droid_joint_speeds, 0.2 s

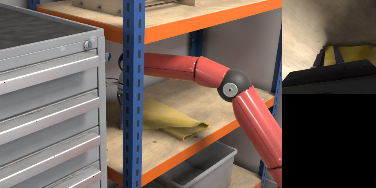R joints -10 32 9 62 -1 82 -35, 630 172 541, 6 8 -99, 80 -60 0, 29. Torso joints 6. Camera -268 1048 1173, 63 -68 -38, -73 -69 2

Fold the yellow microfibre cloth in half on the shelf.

[0.00, 0.00, 0.00, 0.00, 0.00, 0.00, 0.00, 0.82, 0.000]
